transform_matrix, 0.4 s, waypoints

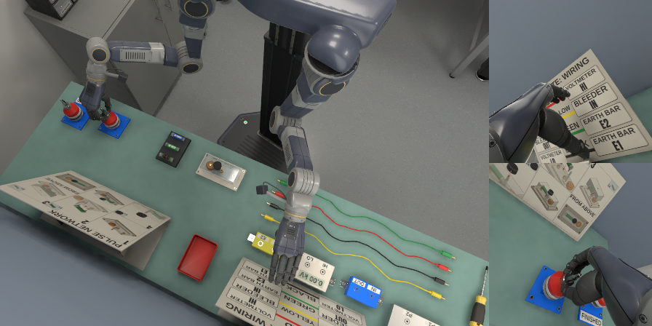R 451 -406 94, 3 0 -100, 99 15 3, 16, tips 16 31 124, 24 62 125, 6 62 125, -10 43 56, -22 42 51. L 506 381 198, 46 19 -87, -80 -33 -50, 96, tips 15 12 123, 21 -106 124, 4 -106 125, -13 -107 122, -28 -104 102. Base. Camera 606 364 1181, -26 -22 -94, -60 80 -2
right matrix: -0.146 0.989 0.026 0.451 0.989 0.145 0.003 -0.406 -0.001 0.026 -1.000 0.094; gripper: 0.016; thumb: 0.016 0.031 0.124; index: 0.024 0.062 0.125; middle: 0.006 0.062 0.125; ring: -0.010 0.043 0.056; little: -0.022 0.042 0.051
left matrix: 0.379 -0.802 0.461 0.506 -0.925 -0.328 0.191 0.381 -0.002 -0.499 -0.866 0.198; gripper: 0.096; thumb: 0.015 0.012 0.123; index: 0.021 -0.106 0.124; middle: 0.004 -0.106 0.125; ring: -0.013 -0.107 0.122; little: -0.028 -0.104 0.102
base: 0.000 0.000 0.000

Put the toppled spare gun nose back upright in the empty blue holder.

right matrix: -0.145 0.989 0.026 0.450 0.989 0.145 0.003 -0.406 -0.001 0.026 -1.000 0.091; gripper: 0.001; thumb: 0.019 0.059 0.112; index: 0.021 0.046 0.119; middle: 0.006 0.048 0.118; ring: -0.010 0.042 0.056; little: -0.021 0.042 0.051
left matrix: 0.379 -0.803 0.461 0.506 -0.925 -0.328 0.191 0.381 -0.002 -0.498 -0.867 0.197
